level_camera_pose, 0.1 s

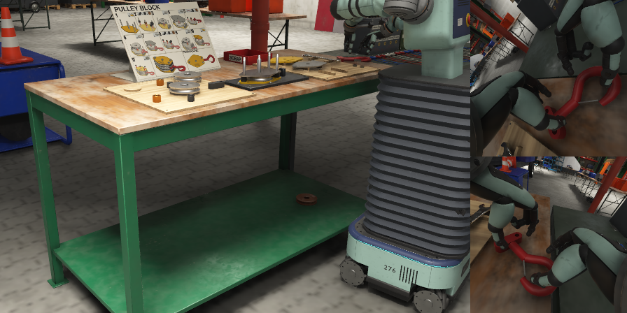R 597 347 2322, -49 85 -19, -35 0 93, 29, tips 13 10 105, 13 68 106, 5 37 62. L 526 346 2320, 0 100 0, 2 0 -100, 27, tips 13 -12 104, 13 -67 105, 5 -36 63. Base. Camera 1248, 0 35 94, 100 -1 0
R649587831451585481465500593029t500500500i500500500m500500500 L631587830500600500502500400027t500500500i500500500m500500500 B500500500

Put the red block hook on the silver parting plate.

R649589831451585481464500593053t500482499i500518499 L632588830500600500502500400027
